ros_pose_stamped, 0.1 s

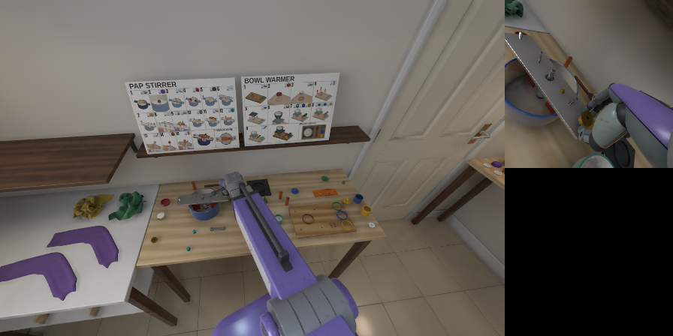R 661 -12 110, -1 -1 -100, 100 0 -1, 24, tips 15 29 121, 24 69 123, 6 68 122, -7 29 64, -18 30 56. Base. Camera 31 135 892, 66 -31 -69, -43 -90 0
pose: {position: {x: 0.6609, y: -0.0120, z: 0.1097}, orientation: {x: 0.708, y: 0.707, z: -0.007, w: 0.001}}
gripper: {position: 0.0243}
thumb: {thumb_x: 0.0152, thumb_y: 0.0290, thumb_z: 0.1206}
index: {index_x: 0.0237, index_y: 0.0688, index_z: 0.1230}
middle: {middle_x: 0.0060, middle_y: 0.0678, middle_z: 0.1223}
ring: {ring_x: -0.0075, ring_y: 0.0289, ring_z: 0.0644}
little: {little_x: -0.0176, little_y: 0.0303, little_z: 0.0564}
base: {forward: 0.0000, left: 0.0000, turn_left: 0.000}

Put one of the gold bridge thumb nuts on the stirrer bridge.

pose: {position: {x: 0.6614, y: -0.0119, z: 0.1101}, orientation: {x: 0.535, y: 0.845, z: 0.001, w: -0.001}}
gripper: {position: 0.0239}
thumb: {thumb_x: 0.0153, thumb_y: 0.0283, thumb_z: 0.1206}
index: {index_x: 0.0236, index_y: 0.0674, index_z: 0.1229}
middle: {middle_x: 0.0060, middle_y: 0.0670, middle_z: 0.1220}
ring: {ring_x: -0.0077, ring_y: 0.0289, ring_z: 0.0637}
little: {little_x: -0.0169, little_y: 0.0303, little_z: 0.0566}
base: {forward: 0.0000, left: -0.0001, turn_left: -0.001}
